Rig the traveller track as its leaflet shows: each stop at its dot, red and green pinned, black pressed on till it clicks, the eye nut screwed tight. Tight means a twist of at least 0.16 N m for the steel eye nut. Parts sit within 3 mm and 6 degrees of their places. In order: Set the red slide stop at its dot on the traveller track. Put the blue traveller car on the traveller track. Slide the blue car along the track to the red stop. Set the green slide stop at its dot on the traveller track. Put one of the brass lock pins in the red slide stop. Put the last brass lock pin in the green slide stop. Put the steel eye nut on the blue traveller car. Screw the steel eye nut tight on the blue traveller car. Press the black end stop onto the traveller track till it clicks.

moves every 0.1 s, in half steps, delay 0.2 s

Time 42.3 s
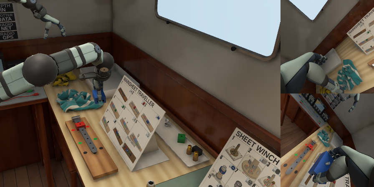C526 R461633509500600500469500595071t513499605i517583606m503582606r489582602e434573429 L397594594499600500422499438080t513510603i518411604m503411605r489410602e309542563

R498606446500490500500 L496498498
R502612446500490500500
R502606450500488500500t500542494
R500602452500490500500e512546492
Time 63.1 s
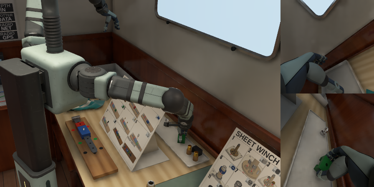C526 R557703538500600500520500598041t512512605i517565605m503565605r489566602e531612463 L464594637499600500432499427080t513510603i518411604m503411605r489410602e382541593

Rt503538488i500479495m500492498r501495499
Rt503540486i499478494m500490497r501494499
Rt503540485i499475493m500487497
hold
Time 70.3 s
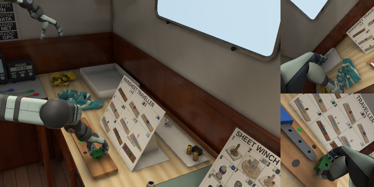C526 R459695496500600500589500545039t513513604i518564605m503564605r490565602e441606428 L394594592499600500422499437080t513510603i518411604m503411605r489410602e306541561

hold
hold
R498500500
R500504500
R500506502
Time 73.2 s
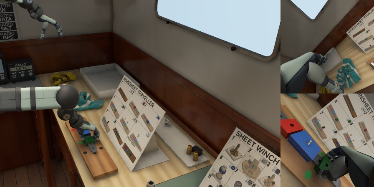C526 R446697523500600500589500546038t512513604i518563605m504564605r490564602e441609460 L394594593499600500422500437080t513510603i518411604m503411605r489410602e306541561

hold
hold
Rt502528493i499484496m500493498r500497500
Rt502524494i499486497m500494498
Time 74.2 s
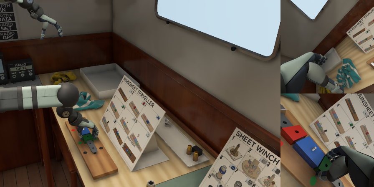C526 R444697527501600500589499546042t512510604i518564605m504564605r489565602e440610465 L394594593499600500422499437080t513510603i518411604m503411605r489410602e306541561

R510442486500496500500t500495500i500506500m500506500r500506500
R526436470500492500500t500494500i500507500m500507500r500507500
R548442448500486500500t500496500e515468404
R566452430500480500500t500499500e511480374
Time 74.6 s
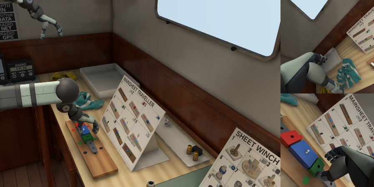C526 R445688526501600500588499547049t512508605i518569605m504569605r489569602e441605462 L394594593499600500422499437080t513510603i518411604m503411605r489410602e306541561

R580460420500476502500e501488364
R586462419500476500500m499500500e489496370
R586462419500476500500
R584464419500474500500
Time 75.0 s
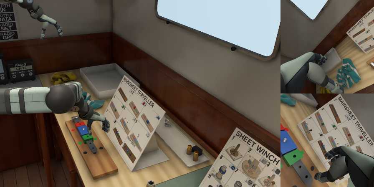C526 R460678511500600500580500560055t512505605i518572605m504573605r489573602e442599438 L394594592499600500422500437080t513510603i518411604m503411605r489410602e306541561

R584464419500474500500
R583466417500476500500
R578464418500476500500t500501500
R581464418500476498500
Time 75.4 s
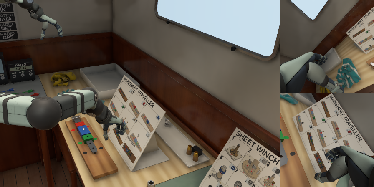C526 R478670494500600501568500573055t512505605i518572605m503573605r489573602e438599417 L394594592499600500422500437080t513510603i518411604m503411605r489410602e306541561

R578464422498476498500
R576462422498476500500
R562468436500480500500
R548474452500486500500
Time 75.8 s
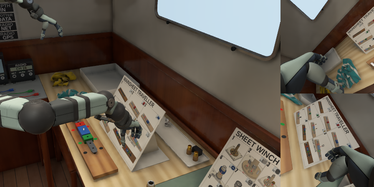C526 R496663477500600500554500584054t512506605i518572605m503573605r489573602e435598410 L394594592499600500422500437080t513510603i518411604m503411605r489410602e306541561

R526484472500492500500
hold
hold
R496496502498500498500
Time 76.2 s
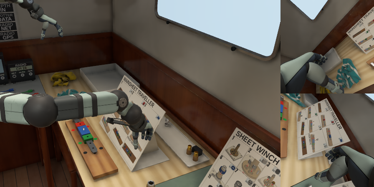C526 R505659468500600501546499589054t512506605i518572605m503573605r489573602e436596415 L394594592499600500422499437080t513510603i518411604m503411605r489410602e306541561

hold
hold
B502496502
B505487507
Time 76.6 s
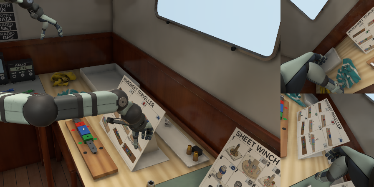C526 R505659468500600500546500589054t512506605i518572605m503573605r489573602e436595415 L394594592499600500422500437080t513510603i518411604m503411605r489410602e306541561

B510477513
R504504496 B515467518
B519458522
B522451526
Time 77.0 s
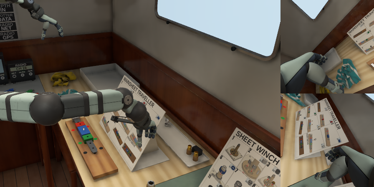C526 R511658470501600500544500590054t512506605i518572605m503573605r489573602e442595415 L396594592500600500424500435080t513510603i518411604m503411605r489410602e309541558

B525446529
B527443530
B526443530
B526444531
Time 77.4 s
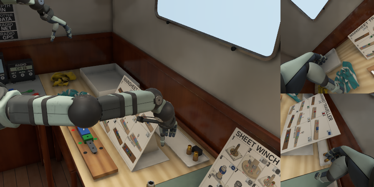C526 R533659474500600500537500593054t512506605i518572605m503573605r489573602e466595414 L409594586499600500429499429080t513510603i518411604m503411605r489410602e323541547

B524447529
B522453525
B518460522
B514468517
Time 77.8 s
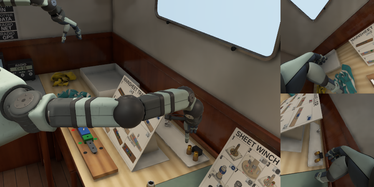C526 R555659481500600500529500596054t512506605i518572605m503573605r489573602e494595416 L423594582499600500436499423080t513510603i518411604m503411605r489410602e340541536

B510478512
B505488506
hold
hold
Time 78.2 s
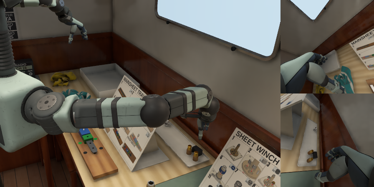C526 R567659486500600500524500597054t512506605i518572605m503573605r489573602e511595418 L430594580499600500439499420080t513510603i518411604m503411605r489410602e350541530

hold
hold
hold
hold
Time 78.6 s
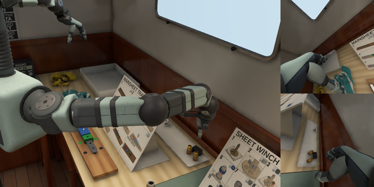C526 R566658486501600500524500597054t512506605i518572605m503573605r489573602e512595418 L428594580500600500439500420080t513510603i518411604m503411605r489410602e350541529

hold
hold
R494498500i500499500r500499500
R497516512500508500500t500504500i500496500m500496500r500496500
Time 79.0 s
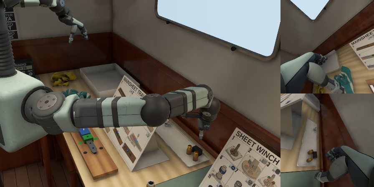C526 R567659486500600500524500597054t512506605i518572605m503573605r489573602e512595418 L430594580499600500439499420080t513510603i518411604m503411605r489410602e351541529

R500538525500518500500t500507500i500492500m500493500r500493500 L498500500
R504564542500528500500t500510500m500490500r500490500
R505584553500536498500t500504500i500495500m500495500r500495500
R504594557500538498500t500504500i500495500m500495500r500495500
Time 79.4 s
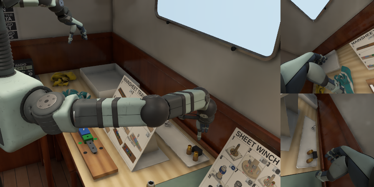C526 R567664489500600500532500595045t512510605i518567605m503568605r489568602e512597419 L429594580499600500439500420080t513510603i518411604m503411605r489410602e351541529

R502594550500534498500t500503500m500497500
R500576533500522498500t501504499m500499500
R499554514502510499500t501517496i500491498m500495499
R499526504t500501500i500500501m500499500
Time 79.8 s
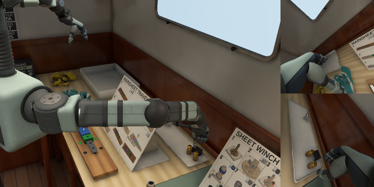C526 R568682499500600500553500585035t512515605i518562605m503563605r489563602e514605430 L429594580499600500439499420080t513510603i518411604m503411605r489410602e351541529

R498506500500502500500t500506499i500496499m500497500
Rt500493502i500504501m500501501
Rt500495501
hold
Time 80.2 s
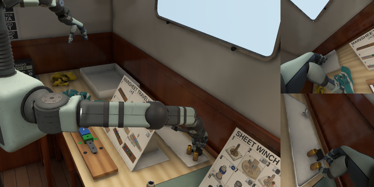C526 R568690501500600500557500582024t513523603i518557605m503560605r489562602e514609434 L429594580499600500439500420080t513510603i518411604m503411605r489410602e351541529

hold
Ri500501500
R498496500
hold
R496496499
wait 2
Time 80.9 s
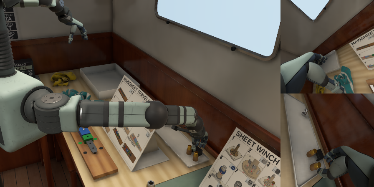C526 R569689502500600500557500582031t513517604i518561606m503561605r489562602e514609434 L429594580499600500439499420080t513510603i518411604m503411605r489410602e351541529

R498514500
R500530500
R500538502
R500532502
R498520501
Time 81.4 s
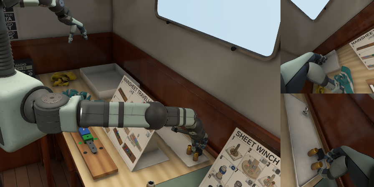C526 R569693502500600500557500582031t513517604i518561606m503561605r489562602e513611435 L429594580499600500439500420080t513510603i518411604m503411605r489410602e351541529

R496506499
R496500499
hold
hold
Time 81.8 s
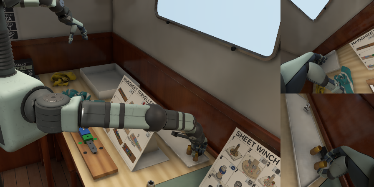C526 R569698502500600500557500582031t513517604i518561606m503561605r489562602e513614438 L429594580499600500439499420080t513510603i518411604m503411605r489410602e351541529

hold
Rt500504500i500496500m500496500r500497500
Rt500507500i500492500m500493500r500493500
Rt500510500i500492500m500495500r500490500
Rt500505500i500494500m500494500r500495500
Rt500504500i500495500m500495500r500495500
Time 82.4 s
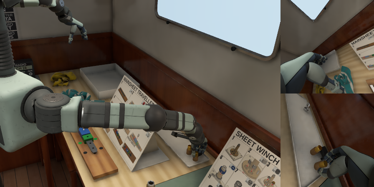C526 R569698502500600500557500582025t513520605i518558606m503557605r489559602e513614438 L429594580499600500439499420080t513510603i518411604m503411605r489410602e351541529

Rt500502499i500498499m500499499r500495500
Rt501508497i500495498m500499499r500494500
Rt501510497i500495498r500496500
hold
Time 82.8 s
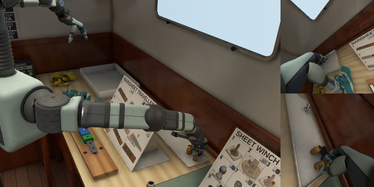C526 R569698502500600500557500582014t513525605i518552606m503552605r489552602e513614438 L429594580499600500439499420080t513510603i518411604m503411605r489410602e351541529

Rt501509498i499493498m501498499
Rt501510497i499492498m501497499
hold
Rt501511497i499491498m500496499r500499500
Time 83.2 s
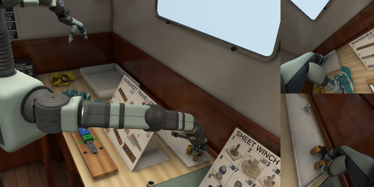C526 R569698502500600500557500582012t513528604i518552605m503552605r489548602e513614438 L429594580499600500439499420080t513510603i518411604m503411605r489410602e351541529

R496492499t501512496i499491497
R496482499i499490497
R498470500t502513496
R498460500
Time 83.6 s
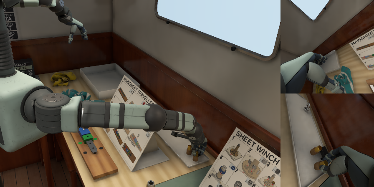C526 R569697502500600500557500582011t513528604i517552606m503552605r489547602e513614438 L429594580499600500439499420080t513510603i518411604m503411605r489410602e351541529

R495448495500496500500m500496498e500480482
R489436485500490500500t502514495i500490496
R478434466500474500500
R463440441500450500500
